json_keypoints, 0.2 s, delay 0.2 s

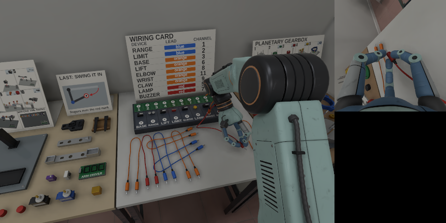R 358 -159 52, -68 -28 -67, 61 28 -74, 13, tips 0 -19 146, 11 3 144, -12 4 144. Base. Camera 63 195 598, 68 -13 -72, -19 -98 0
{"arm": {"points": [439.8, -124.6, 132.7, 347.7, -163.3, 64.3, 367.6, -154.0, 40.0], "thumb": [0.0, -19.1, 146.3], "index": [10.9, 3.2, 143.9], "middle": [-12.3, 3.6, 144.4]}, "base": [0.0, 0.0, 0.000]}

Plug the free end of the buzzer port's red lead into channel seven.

{"arm": {"points": [463.3, -124.5, 208.1, 406.7, -140.4, 103.0, 422.8, -131.8, 94.9], "thumb": [0.0, -19.2, 146.2], "index": [-0.7, 2.6, 138.7], "middle": [-0.7, 2.7, 139.1]}}
